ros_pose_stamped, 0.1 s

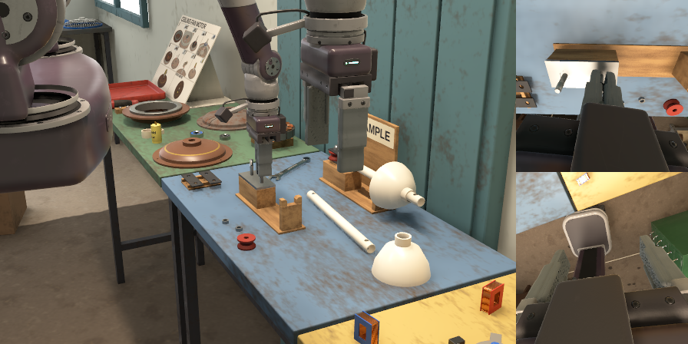R 396 -191 1134, 0 0 -100, 0 -100 0, 94. L 469 365 904, 0 0 -100, -2 -100 0, 6. Camera 125 -855 1368, 25 90 -35, 96 -27 -2
right_pose: {position: {x: 0.3964, y: -0.1913, z: 1.1336}, orientation: {x: 1.000, y: 0.000, z: -0.001, w: 0.001}}
right_gripper: {position: 0.0940}
left_pose: {position: {x: 0.4691, y: 0.3650, z: 0.9040}, orientation: {x: -1.000, y: 0.011, z: 0.000, w: 0.000}}
left_gripper: {position: 0.0064}

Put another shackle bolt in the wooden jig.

right_pose: {position: {x: 0.3966, y: -0.1913, z: 1.1336}, orientation: {x: 1.000, y: 0.000, z: -0.001, w: 0.001}}
left_pose: {position: {x: 0.4692, y: 0.3650, z: 0.9039}, orientation: {x: -1.000, y: 0.011, z: 0.000, w: 0.000}}
left_gripper: {position: 0.0304}
